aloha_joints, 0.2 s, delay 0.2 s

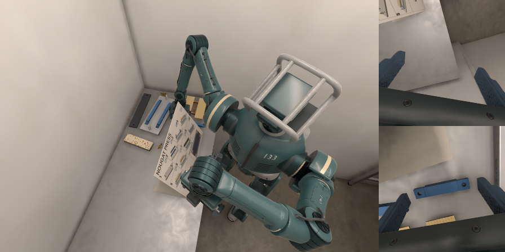R joints 31 135 -110 128 135 -11 96, 43 -492 41, 16 8 -98, 42 -91 0, 106. L joints 122 2 -77 64 -65 115 -109, 415 -28 455, 0 0 -100, 0 100 0, 110. Torso joints 446. Base. Camera 549 47 1073, -41 -37 -83, -67 74 0
[2.125, 0.036, -1.341, 1.116, -1.139, 2.006, -1.899, 1.00, 0.536, 2.355, -1.925, 2.230, 2.357, -0.193, 1.676, 0.96, 0.446, 0.000, 0.000, 0.000]

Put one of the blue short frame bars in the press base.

[2.125, 0.036, -1.341, 1.117, -1.139, 2.006, -1.898, 1.00, 0.539, 2.278, -1.958, 2.198, 2.351, -0.135, 1.685, 0.96, 0.446, 0.000, 0.000, 0.000]
